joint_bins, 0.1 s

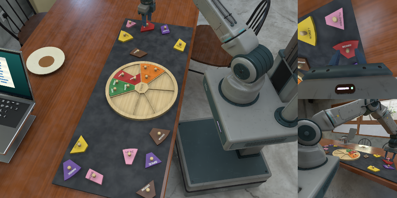R joints 57 56 -8 70 9 55 -31, 370 -563 784, 1 0 -100, -58 -81 0, 46. Torso joints 449. Base. Camera 499 556 1661, -7 -56 -82, -99 13 -1

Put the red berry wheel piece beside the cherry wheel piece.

128 129 128 127 128 128 128 107 128 128 128 128
